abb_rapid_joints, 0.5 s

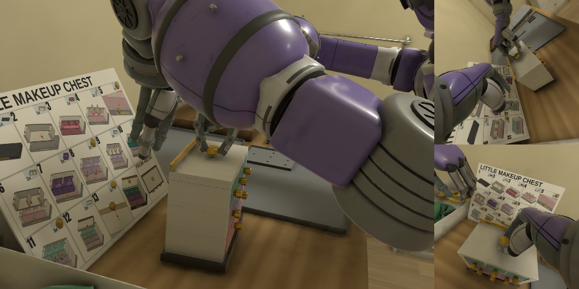R joints 126 15 -84 115 55 -81 106, 473 130 185, -1 37 -93, 100 3 0, 10, tips 15 29 124, 15 62 125, 7 45 62, -10 43 55. L joints 118 69 -63 94 114 -82 -57, 516 297 229, 20 4 -98, -17 99 0, 24, tips 15 -27 124, 21 -66 126, 4 -66 126, -13 -66 121. Torso joints 330. Base. Camera 280 816 426, 25 -92 -32, -95 -29 9
T_ROB_R: MoveAbsJ [126.1,15.3,-84.3,114.5,55.5,-81.4,106.5], vmax, fine, tool0;
T_ROB_R: g_MoveTo 9.8;
T_ROB_R: Set_thumb [15.2,28.6,124.2];
T_ROB_R: Set_index [15.3,62.0,125.1];
T_ROB_R: Set_middle [6.9,44.9,62.2];
T_ROB_R: Set_ring [-10.2,43.1,55.3];
T_ROB_L: MoveAbsJ [117.7,69.4,-63.1,93.7,113.9,-81.9,-57.3], vmax, fine, tool0;
T_ROB_L: g_MoveTo 23.8;
T_ROB_L: Set_thumb [14.5,-27.3,124.2];
T_ROB_L: Set_index [21.2,-66.3,125.6];
T_ROB_L: Set_middle [3.9,-66.0,125.6];
T_ROB_L: Set_ring [-13.0,-66.4,121.5];
Set_torso [330.2];
Set_base [0.0,0.0,0.0];

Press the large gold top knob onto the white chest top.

T_ROB_R: MoveAbsJ [125.9,15.3,-84.4,114.6,55.2,-81.3,106.5], vmax, fine, tool0;
T_ROB_R: g_MoveTo 0.0;
T_ROB_R: Set_thumb [15.3,36.1,122.6];
T_ROB_R: Set_index [16.3,54.2,123.0];
T_ROB_R: Set_ring [-10.1,42.3,55.8];
T_ROB_L: Set_thumb [14.6,-27.4,124.2];
T_ROB_L: Set_middle [3.8,-65.9,125.6];
T_ROB_L: Set_ring [-13.0,-66.5,121.4];
Set_base [-0.1,0.0,0.0];
